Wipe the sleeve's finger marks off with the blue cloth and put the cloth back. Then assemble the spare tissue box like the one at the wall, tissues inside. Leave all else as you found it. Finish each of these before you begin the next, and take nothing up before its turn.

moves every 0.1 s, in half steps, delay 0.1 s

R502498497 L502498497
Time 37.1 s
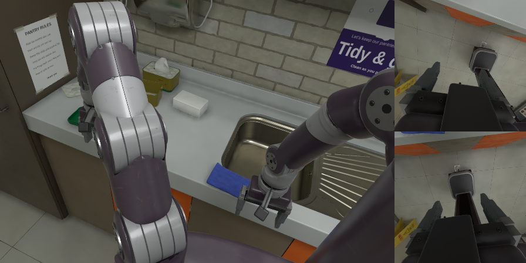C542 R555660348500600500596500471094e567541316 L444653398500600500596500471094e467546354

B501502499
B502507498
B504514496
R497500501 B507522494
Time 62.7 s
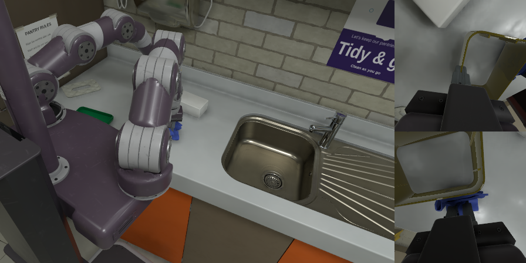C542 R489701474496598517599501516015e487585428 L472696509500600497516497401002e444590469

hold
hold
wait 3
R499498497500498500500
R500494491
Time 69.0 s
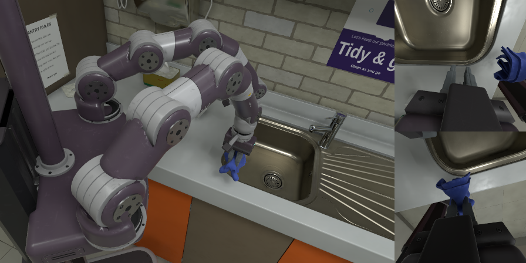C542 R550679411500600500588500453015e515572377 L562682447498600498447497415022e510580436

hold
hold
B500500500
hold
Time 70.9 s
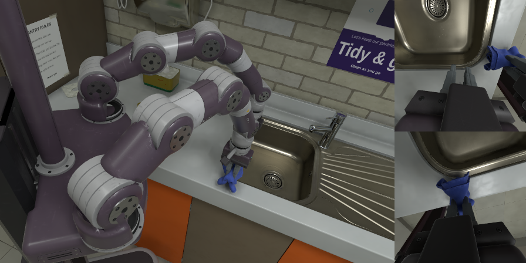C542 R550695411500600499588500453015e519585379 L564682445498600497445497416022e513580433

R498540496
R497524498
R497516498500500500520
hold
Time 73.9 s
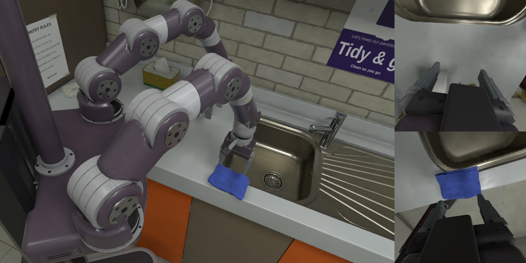C542 R550683411500600500588500453080e516575376 L534682490499600498450498414094e497575461

L438500580502498501500
L440500581502496501500
L445502577503496499500
L451502573
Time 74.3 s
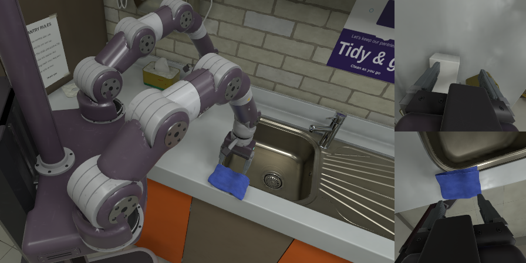C542 R550683411500600500588500453080e516575376 L522683508500600498451498413094e488577471

L462502554502498501500
L473502535
L487500515
L496498502503500499500
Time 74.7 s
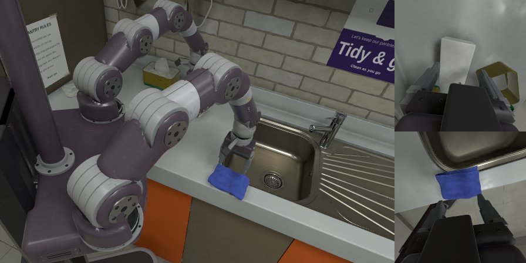C542 R550683411500600500588500453080e516575376 L514684521500600499453499412094e483581478

hold
hold
hold
hold
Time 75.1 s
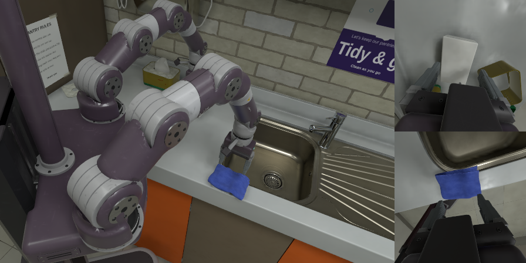C542 R550683411500600500588500453080e516575376 L513684522500600500453500412094e483581478

hold
L499498495
hold
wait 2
L497502501505500499500
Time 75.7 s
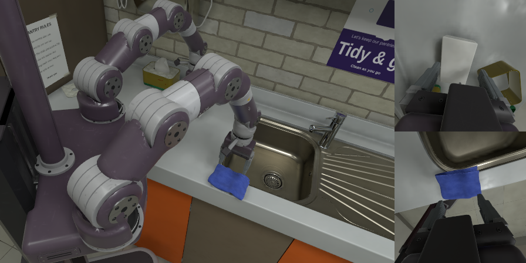C542 R550683411500600500588500453080e516575376 L513684522500600500453500412094e483581478

L494508503510500494500
L491512504517500491500
L490516506519500490500
L491524504517502491500
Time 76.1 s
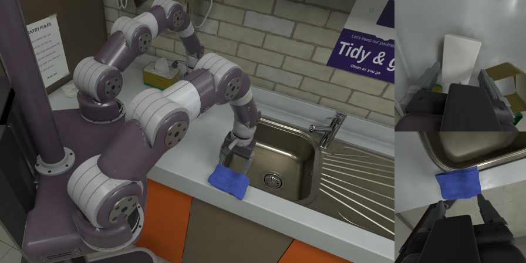C542 R550683411500600500588500453080e516575376 L512687523505600509453510412094e482580477

L495530501510502494500
L499528502505500499500
L501524503
L501512505
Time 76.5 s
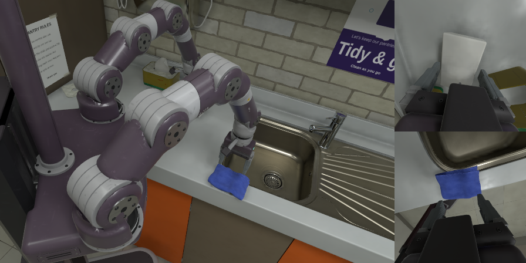C542 R550683411500600500588500453080e516575376 L512693524508599515453517413094e482582478

L502504508
R498496496 L502502508496500502500
L503502506491500504500
L501504503487500506500
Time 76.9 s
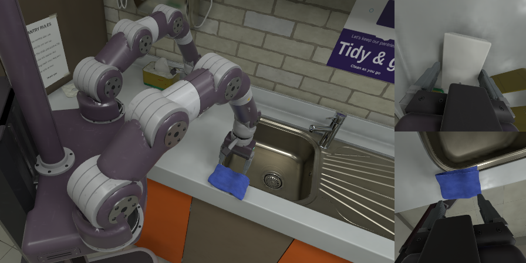C542 R550682411500600500588500453080e516575376 L512695526506599513453514413094e482586479

L500508500483500509500
L500510500484500507500
L500512500488500505500
L499510497
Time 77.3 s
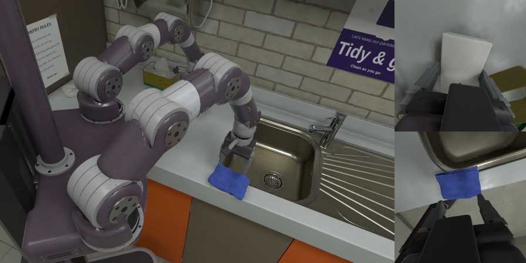C542 R550682411500600500588500453080e516575376 L513697527501600501452502412094e483593481

L499508497499500502500
L499504497
hold
hold
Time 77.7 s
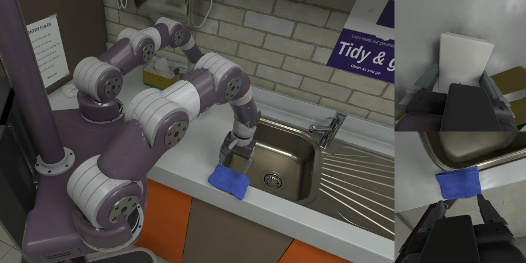C542 R550682411500600500588500453080e516575376 L513699527499600500452499412094e484597482

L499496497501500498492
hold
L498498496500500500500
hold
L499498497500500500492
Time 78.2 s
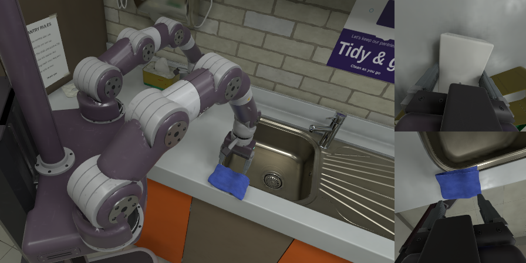C542 R550682411500600500588500453080e516575376 L513699527500600500452500412091e484597482

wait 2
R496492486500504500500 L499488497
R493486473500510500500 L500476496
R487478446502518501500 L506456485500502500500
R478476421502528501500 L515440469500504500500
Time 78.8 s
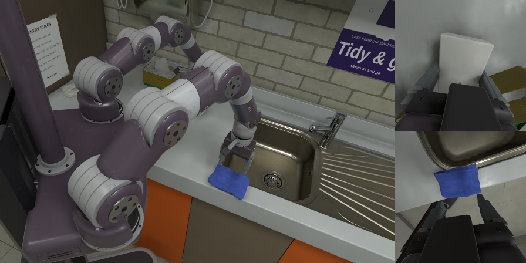C542 R549681409500600500587500450080e515572374 L513697527500600500452500412091e484595482

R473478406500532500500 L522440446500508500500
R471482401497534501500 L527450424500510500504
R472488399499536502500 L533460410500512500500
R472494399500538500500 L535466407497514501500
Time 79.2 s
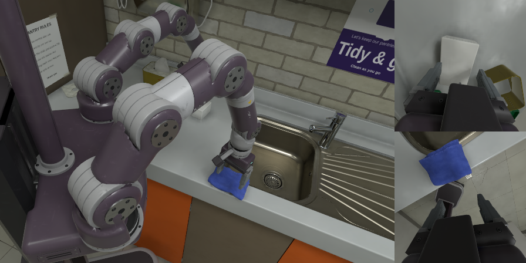C542 R544677390500600500574500432080e514562365 L518686516500600501448501415087e486582475

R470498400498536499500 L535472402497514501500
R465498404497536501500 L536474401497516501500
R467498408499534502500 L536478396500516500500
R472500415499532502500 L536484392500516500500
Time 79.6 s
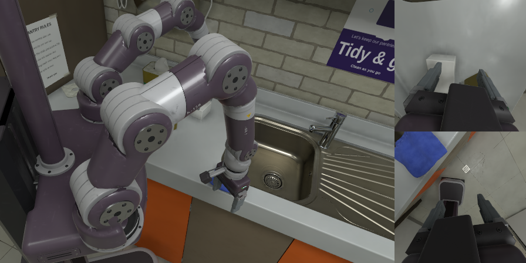C542 R538676370500600501552500415080e512556354 L526680496500600500439500421087e491571464

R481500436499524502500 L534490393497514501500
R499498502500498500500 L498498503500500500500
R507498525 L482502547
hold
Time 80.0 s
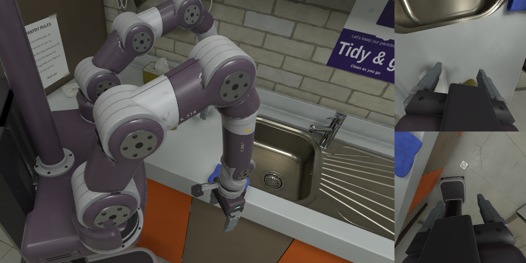C542 R535676359500600502541502409080e512554348 L530677482500600502433501425087e494567455

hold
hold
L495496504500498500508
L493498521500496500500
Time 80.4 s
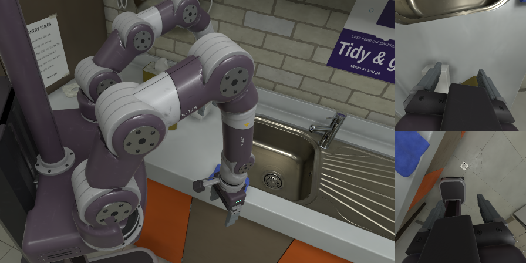C542 R535676362500600501543501410080e512554349 L529678486500600501434501425087e493568457

L483500546500494500500
L474500566500492500500
L470500577501488498500
L469502579500488500500
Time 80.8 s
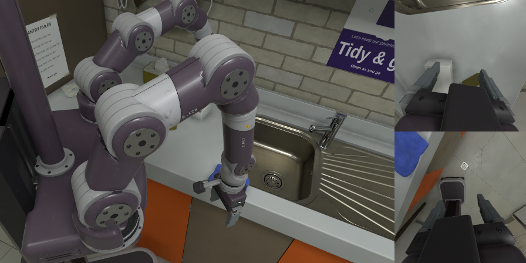C542 R535676361500600501543501410080e512554349 L526678495500600501438500422094e491570462

L470504577500488500500
L473508576502488501500
L475512571503490499500
L480514563503490499500
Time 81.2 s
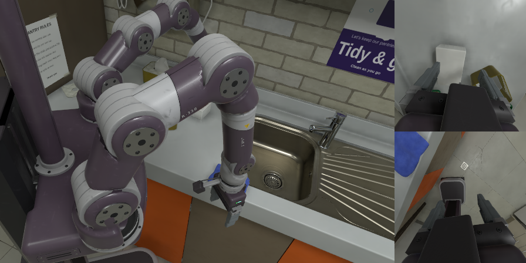C542 R535676361500600501543501410080e512554349 L520680512500600500445500416094e487577472

L487514543
L491508525500496500500
L494504510
hold
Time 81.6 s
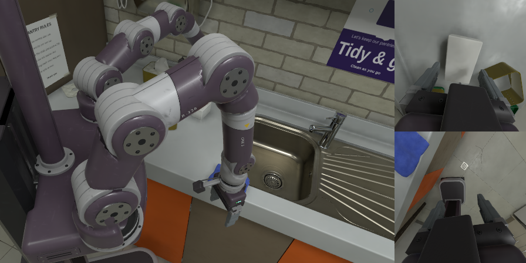C542 R535676361500600501543501410080e512554349 L517683523500600500449500414094e485584477

L499496497503500499500
L499496497
hold
hold
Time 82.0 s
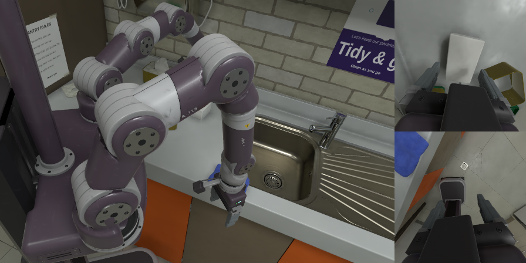C542 R535676361500600501543501410080e512554349 L517683523500600501450501414094e484584478

L496502495504500498500
L493508492510500494500
L491516488517502491500
L489522487520502489500
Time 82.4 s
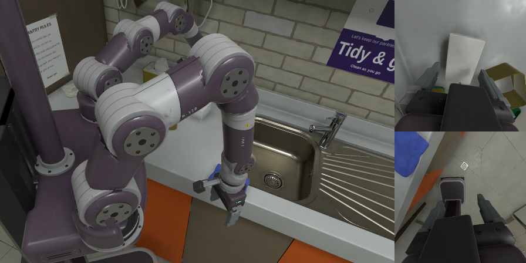C542 R535676361500600501543501410080e512554349 L517684523502600504450504414094e484582477

L489528487515502490500
L492532491508502493500
L498530496504500498500
L503524502
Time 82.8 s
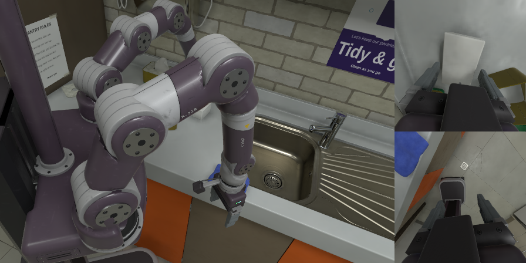C542 R535676361500600501543501410080e512554349 L515691521509599514449517416094e483581476

L506512506
L505504507
L503502506496500502500
L501504505492500507500
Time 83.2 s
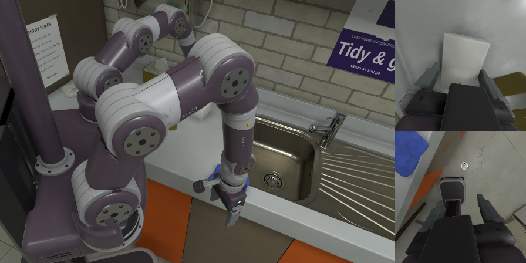C542 R535676361500600501543501410080e512554349 L516695522509599515449517415094e484585477

L501506503486500508500
L502508501483500509500
L500510500486500508500
L498512499490500506500
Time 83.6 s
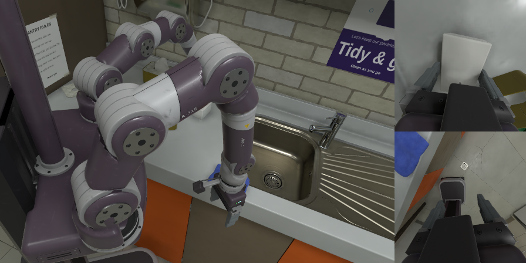C542 R535676361500600501543501410080e512554349 L517696523503600505449506414094e485591479

L499510497
L500506500
L498502499500500500500
hold
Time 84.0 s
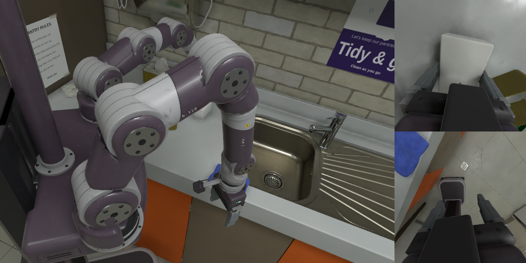C542 R535676361500600501543501410080e512554349 L517699524500600500449500414094e486597480

hold
L499496497500500500492
hold
L499498497
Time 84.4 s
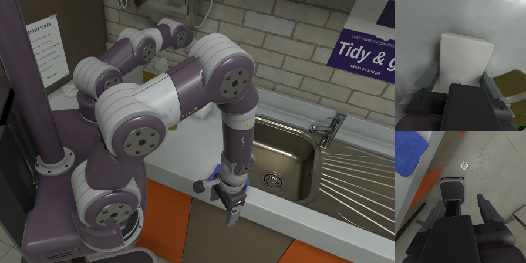C542 R535676361500600501543501410080e512554349 L517699524500600500449500414091e486597480

hold
L499498497500500500492
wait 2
L499490497
L498478496
L499456493
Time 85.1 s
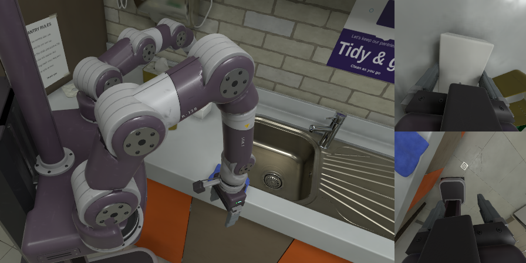C542 R535676361500600501543501410080e512554349 L517699524500600500449499414091e486597480

L501440482502502501500
L507438460500506500500
L517444438500508500500
L525452420500510500500
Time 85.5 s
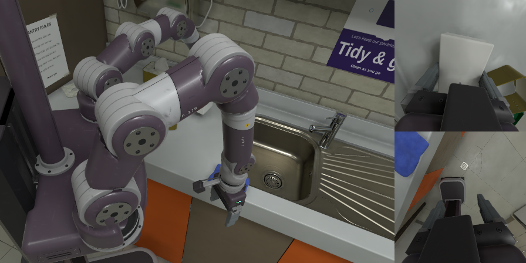C542 R535676361500600501543501410080e512554349 L518688520500600501447501415091e486586477

L529462408499512502500
L529472404497514501500
L528478403497514501500
L528482399498514499500
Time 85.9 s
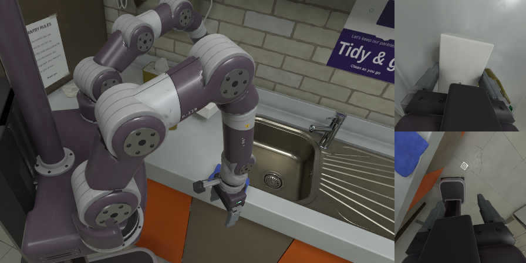C542 R535676361500600501543501410080e512554349 L524681502500600501440501420091e489573466

L526486393498514499500
L527488391499514502500
L525492392499514502500
L524494397498514499500
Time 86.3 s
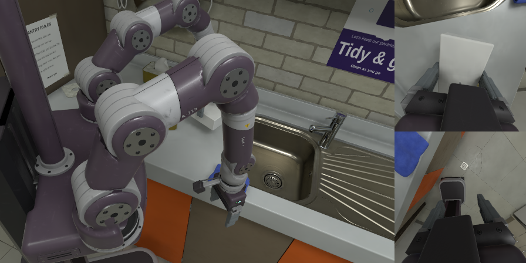C542 R535676361500600501543501410080e512554349 L530678480500600501432501427091e494566454

L524496405498514499500
L519496430498510499500
L511496456497506501500
L503496479
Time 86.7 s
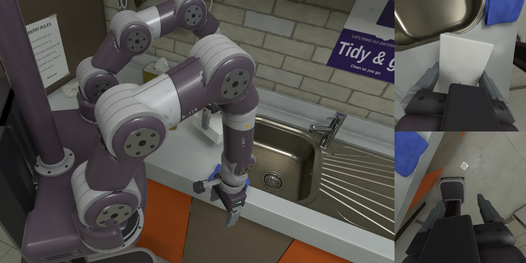C542 R535676361500600501543501410080e512554349 L535677461500600501426501433091e497563443

L499498493
hold
hold
B499501501
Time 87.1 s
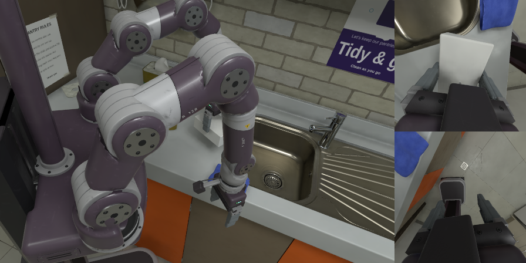C542 R535676361500600501543501410080e512554349 L535677459500600500425500434091e498563442

B494505508
B483514521
B471523535
L484496507499500497500 B462530546
